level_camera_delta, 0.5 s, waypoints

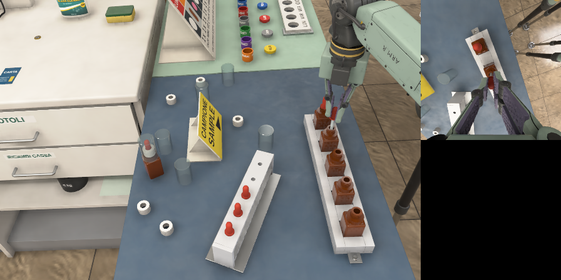R 226 573 636, 0 100 0, 92 0 -40, 10. Base. Camera 715, -6 71 70, 100 8 0

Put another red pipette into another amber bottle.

R500509500500500500498
